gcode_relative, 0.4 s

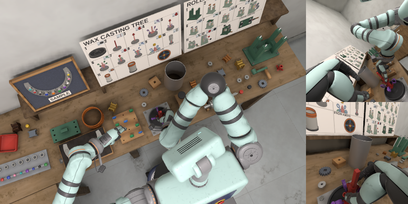R 403 5 101, 45 29 -84, 53 -84 -1, 17, tips 13 19 104, 13 60 106, 6 37 60. L 362 201 252, 13 -48 -87, -34 80 -50, 18, tips 13 -18 105, 12 -60 105, 6 -37 62. Base. Camera 139 158 1337, 26 -11 -96, -40 -92 0

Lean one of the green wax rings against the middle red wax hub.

T1 G91 G1 X-4.1 Y-3.4 Z8.5 A-0.5 B0.3 C-1.0 S17.8
T2 G91 G1 X3.1 Y-4.0 Z-8.7 A0.6 B0.3 C-1.0 S17.9
